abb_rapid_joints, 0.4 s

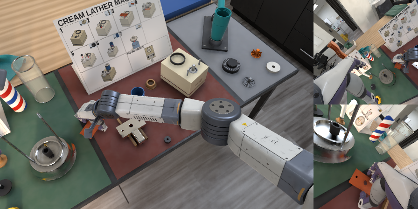R joints 68 2 -81 46 58 -44 18, 706 60 1, 0 0 -100, 85 53 0, 35, tips 15 13 110, 15 81 112, 6 44 75, -10 40 66, -21 39 60. L joints 95 47 -56 101 70 -103 46, 563 233 409, 0 0 -100, -100 0 0, 96, tips 15 12 123, 21 -106 124, 4 -106 125, -13 -107 122, -28 -104 102. Torso joints 682. Camera 227 82 794, 45 -29 -84, -54 -84 0
T_ROB_R: MoveAbsJ [68.0,1.6,-80.9,45.8,57.8,-44.5,17.7], vmax, fine, tool0;
T_ROB_R: g_MoveTo 35.0;
T_ROB_R: Set_thumb [14.7,12.6,110.3];
T_ROB_R: Set_index [15.4,81.5,112.0];
T_ROB_R: Set_middle [6.1,43.7,74.5];
T_ROB_R: Set_ring [-9.9,40.4,66.3];
T_ROB_R: Set_little [-21.5,39.1,59.9];
T_ROB_L: MoveAbsJ [95.0,46.5,-55.9,101.2,70.4,-103.0,46.0], vmax, fine, tool0;
T_ROB_L: g_MoveTo 96.0;
T_ROB_L: Set_thumb [15.0,12.0,123.1];
T_ROB_L: Set_index [21.1,-105.6,124.2];
T_ROB_L: Set_middle [4.0,-106.2,125.3];
T_ROB_L: Set_ring [-12.6,-106.9,121.5];
T_ROB_L: Set_little [-28.2,-104.4,102.2];
Set_torso [682.0];

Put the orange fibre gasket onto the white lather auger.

T_ROB_R: MoveAbsJ [67.7,1.3,-80.9,45.1,57.8,-44.1,17.3], vmax, fine, tool0;
T_ROB_R: g_MoveTo 26.3;
T_ROB_R: Set_thumb [16.1,19.5,106.5];
T_ROB_R: Set_index [15.9,74.2,107.9];
T_ROB_R: Set_middle [6.1,44.0,74.4];
T_ROB_R: Set_ring [-9.9,40.6,66.2];
T_ROB_R: Set_little [-21.2,38.6,60.1];
